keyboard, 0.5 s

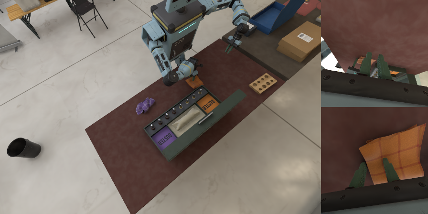R 201 1222 922, 4 100 -7, 49 -8 -87, 40. L 522 1066 1080, -40 87 -30, 61 0 -79, 16. Base. Camera 2036, -8 89 45, 100 9 0

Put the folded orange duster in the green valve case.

R> d3 s6 k1 l1 x16
